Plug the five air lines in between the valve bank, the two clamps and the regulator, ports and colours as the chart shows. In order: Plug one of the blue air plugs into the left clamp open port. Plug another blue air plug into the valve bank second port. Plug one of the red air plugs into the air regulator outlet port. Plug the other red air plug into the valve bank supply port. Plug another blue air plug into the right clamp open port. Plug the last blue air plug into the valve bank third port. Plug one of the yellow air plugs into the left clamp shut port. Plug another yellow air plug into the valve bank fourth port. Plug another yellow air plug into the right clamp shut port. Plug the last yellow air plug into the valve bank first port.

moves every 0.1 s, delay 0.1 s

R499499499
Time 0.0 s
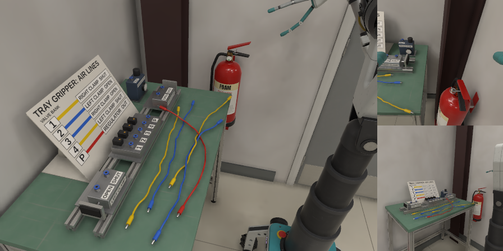C539 R594588556417549527548537580175t500404700i583548700m417548700e692621496

R495501493t500506500i495497500m505497500
R489503483498500500500t500512500i490494500m510494500
R479507471490497498500t500512500i490494500m510494500
R468511462478494496500t500511500i491495500m509495500
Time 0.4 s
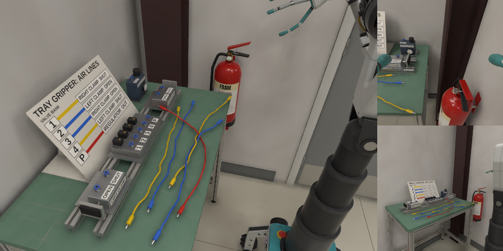C539 R593589554417550526548538580160t500414700i575543700m425543700e692622495

R459516458467491493500t500511500i490495500m510495500
R454520458461489490500t500511500i490495500m509495500
R451521457458489488500t500511500i491495500m509495500
R448521456458488486500t500511500i491494500m509494500
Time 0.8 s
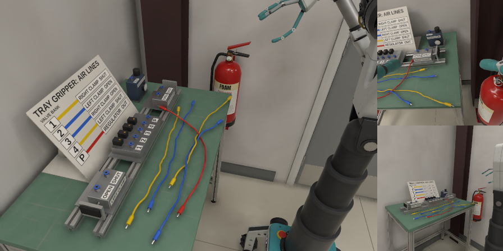C539 R580595539420560498544560567133t500428700i563537700m437537700e690617505

R445520453459489485500t500511500i491494500m509494500
R443519451460490483500t500511500i490494500m510494500
R442517448463491482500t500511500i490494500m510495500
R443515446466493481500t500511500i490494500m510495500
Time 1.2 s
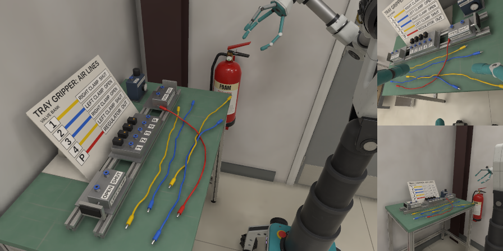C539 R563602521434563459550577539104t500443700i551529700m449529700e681608522

R445513445471495482500t500512500i490494500m510494500
R448510445475497482500t500512500i490494500m510494500
R451507443479499483500t500512500i490494500m510494500e451487522
R453505441482501484500t500512500i489494500m511494500e447495515
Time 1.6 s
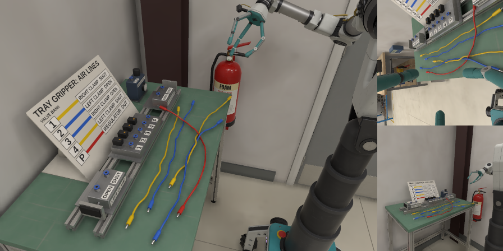C539 R546606502451558435565574517074t500458700i538522700m462522700e665598536

R454504437484502484500t500512500i489494500m511494500e443506506
R454503433487504484500t500513500i489494500m511494500e439514499
R454502429489505484500t500513500i489494500m511494500
R455501425492505484500t500506500i490494500m511494500
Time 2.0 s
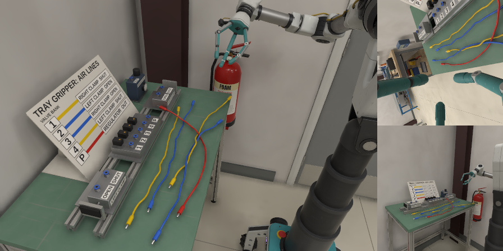C539 R530608479462555425581559502038t500477700i523513700m477514700e641599539

R458500423495506484500t500505500i495497500m505497500
R460500422497507485500t500502499i498499499m501499499
R462501421499508485500t500507498i493496498m506496498e432511475
R464502420501508486500t500501500i498499500m502499500e431509471
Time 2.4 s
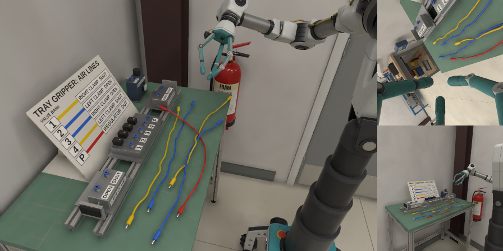C539 R518609457467557425589545494026t500482699i517510699m482510699e623603535

R466503420503508486500t500499501e430505467
R467504419505509487500
R468504419506509487500
R470505418507510488500
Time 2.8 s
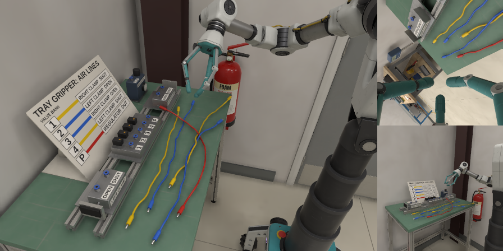C539 R506611431470564429594530487023t500482700i515509700m485509700e599605524

R471506418508510488500
R472507418509510489500
R473508417511510489500
R474509417512510490500e441477428
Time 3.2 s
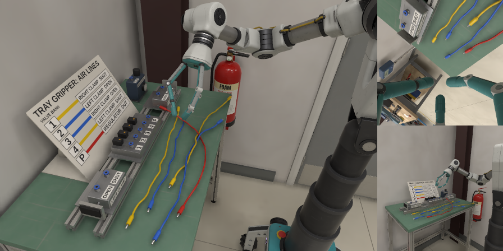C539 R497615406473574439596518479023t500482700i515509700m485509700e576601507

R476510416513511490500
R476511416514512490500
R477513417515513490500
R478514419515513491500
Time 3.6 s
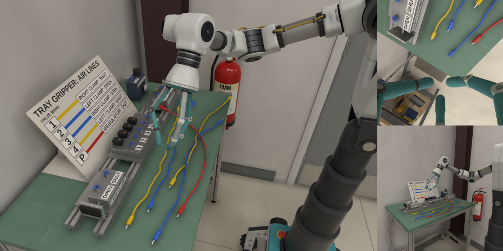C539 R488619379477585453595510470023t500482700i515509700m485509700e557593482

R482515429514512493500
R487515444511510495500
R492511464508507497500
R497506482
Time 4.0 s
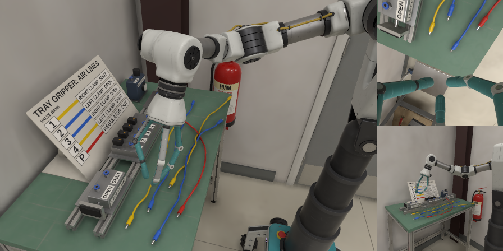C539 R482625358480593470591506459023t500482700i515509700m485509700e548580453

hold
R501500499
hold
hold
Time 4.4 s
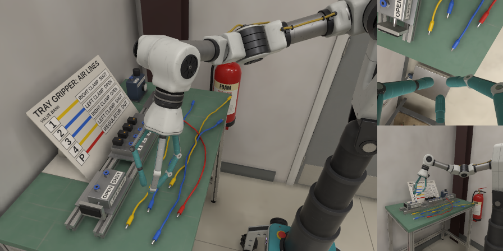C539 R482626355480594472590507457023t500482700i515509700m485509700e548578446

hold
R501503499e500503500
R501508500e499505501
R501516500e498510502
R501522500e497514504
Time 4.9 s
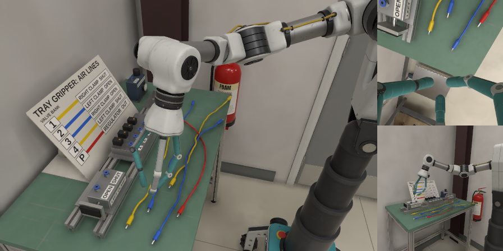C539 R482628355480594472590507457023t500482700i515509700m485509700e547579446

R501529499e497519504
R501532500e497523503
R500531500e498524503
R501528500e498524502
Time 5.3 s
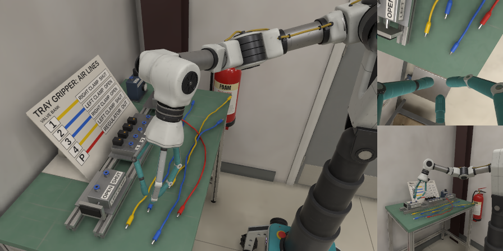C539 R482636355480594472590507457023t500482700i515509700m485509700e547584447

R501525499e497522502
R501525499e497523502
R501526499e497524502
R501528499e497525502
